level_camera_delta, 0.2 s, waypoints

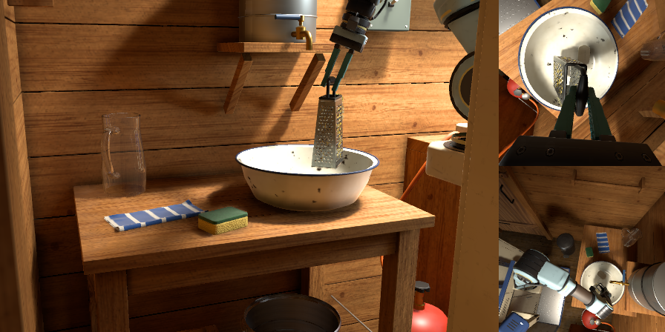R 203 92 1305, -34 94 4, -89 -34 32, 18. Camera 1190, 0 23 97, 100 -1 0

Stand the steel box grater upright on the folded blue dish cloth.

R500464471499506501482
